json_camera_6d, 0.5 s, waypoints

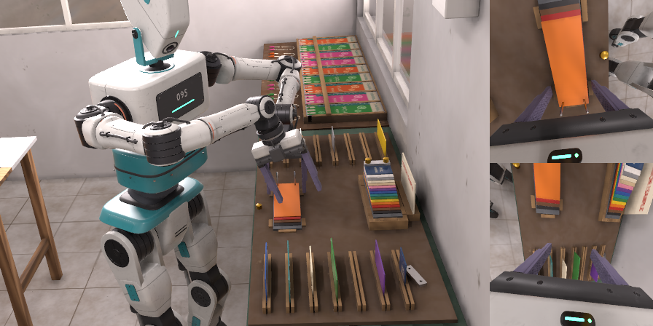R 144 76 1676, 41 83 38, 90 -31 -30, 100. L 133 82 1998, 7 89 46, -100 5 7, 100. Base. Camera 1039, -7 -89 -46
{"right": {"position": [0.144, 0.076, 1.676], "rotation": [0.133, -0.464, 0.876, 0.903, -0.307, -0.300], "gripper": 0.100}, "left": {"position": [0.133, 0.082, 1.998], "rotation": [-0.041, 0.460, -0.887, -0.996, 0.048, 0.070], "gripper": 0.100}, "base": [0.000, 0.000, 0.000]}

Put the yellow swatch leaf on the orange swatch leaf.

{"right": {"position": [0.143, 0.076, 1.676], "rotation": [0.133, -0.464, 0.876, 0.903, -0.307, -0.300], "gripper": 0.100}, "left": {"position": [0.146, 0.017, 1.981], "rotation": [-0.039, 0.473, -0.880, -0.997, 0.041, 0.066], "gripper": 0.100}, "base": [0.000, 0.000, 0.000]}
